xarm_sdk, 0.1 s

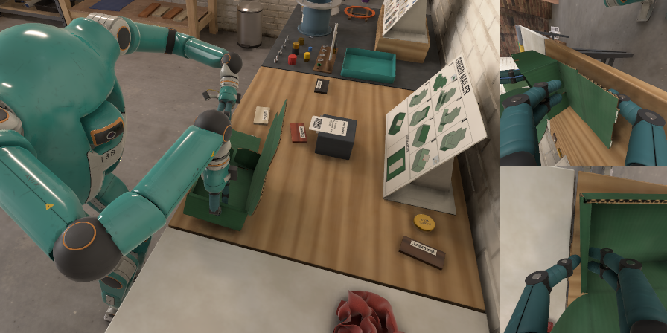R 459 -112 95, 0 0 -100, -9 100 0, 9, tips 0 -13 145, 12 13 146, -12 12 146. L 383 218 47, 7 -78 -62, -6 61 -79, 66, tips 0 43 145, 12 -40 147, -12 -40 146. Base. Camera 631 -620 742, -14 71 -70, 98 20 1
right.set_servo_cartesian([459.3, -112.1, 95.4, 179.7, 0.0, -174.9])
right.set_gripper_position(61)
right.move_thumb(0.0, -13.2, 145.3)
right.move_index(11.5, 13.3, 146.4)
right.move_middle(-11.5, 12.5, 145.7)
left.set_servo_cartesian([382.8, 218.4, 47.4, -128.0, -0.1, -174.7])
left.set_gripper_position(445)
left.move_thumb(0.0, 42.7, 145.5)
left.move_index(11.5, -40.4, 146.8)
left.move_middle(-11.5, -40.5, 146.5)
base.move(0.0, 0.0, 0.0)

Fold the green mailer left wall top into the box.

right.set_servo_cartesian([458.1, -111.4, 99.6, 179.8, -0.1, -174.9])
right.set_gripper_position(63)
right.move_thumb(0.0, -14.2, 144.3)
right.move_index(11.5, 13.1, 146.1)
right.move_middle(-11.5, 12.9, 145.6)
left.set_servo_cartesian([382.8, 218.4, 47.3, -128.1, -0.1, -174.7])
left.set_gripper_position(441)
left.move_thumb(0.0, 41.7, 145.5)
left.move_index(11.5, -40.8, 146.8)
left.move_middle(-11.5, -40.8, 146.5)
